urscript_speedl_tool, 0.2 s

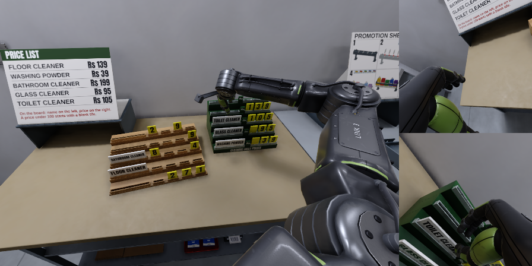R 119 380 610, 33 93 16, -18 -10 98, 17, tips 15 31 124, 24 62 125, 7 63 125, -10 40 65, -22 40 58. L -474 233 101, 0 100 0, 59 0 -81, 96, tips 15 12 123, 21 -106 124, 4 -106 125, -13 -107 122, -28 -104 102. Base. Head -36 40. Camera 568, 0 64 76, 100 0 0

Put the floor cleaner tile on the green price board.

speedl(in_tool([0.284, -0.103, -0.075, 0.00, 0.14, -0.07]), a=5) # right
rq_move(210) # right
set_thumb([0.000, 0.000, 0.000]) # right
set_index([0.000, 0.000, 0.000]) # right
set_middle([0.000, 0.000, 0.000]) # right
set_ring([0.000, -0.002, 0.005]) # right
set_little([0.000, 0.000, 0.000]) # right
speedl(in_tool([0.000, 0.000, 0.000, 0.00, 0.00, 0.00]), a=5) # left
rq_move(0) # left
set_thumb([0.000, 0.000, 0.000]) # left
set_index([0.000, 0.000, 0.000]) # left
set_middle([0.000, 0.000, 0.000]) # left
set_ring([0.000, 0.000, 0.000]) # left
set_little([0.000, 0.000, 0.000]) # left
set_base([0.000, 0.000, 0.00])
set_head([0.00, 0.00])
